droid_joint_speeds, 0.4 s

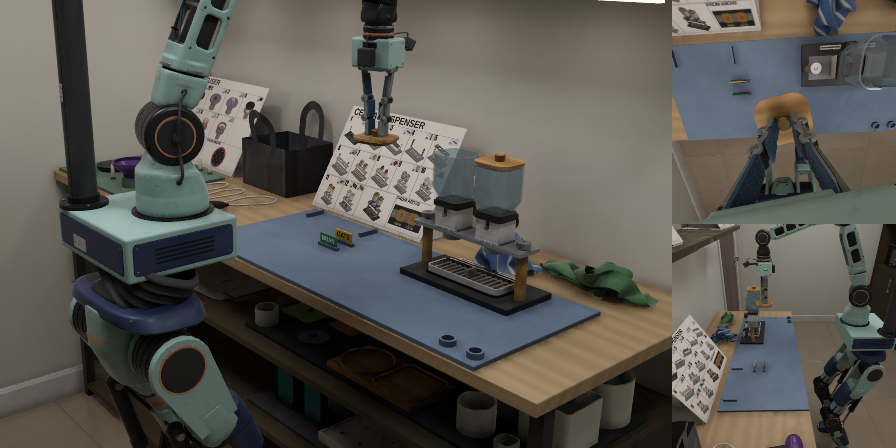R joints 18 16 16 96 -5 68 -12, 498 -41 325, 0 0 -100, 20 -98 0, 21. Torso joints 390. Base. Camera -716 -1325 669, 62 72 -30, 76 -65 1

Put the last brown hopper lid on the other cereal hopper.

[0.12, 0.22, -0.14, -0.42, 0.00, 0.19, 0.04, 0.88, 0.000, 0.000, 0.000, 0.000]
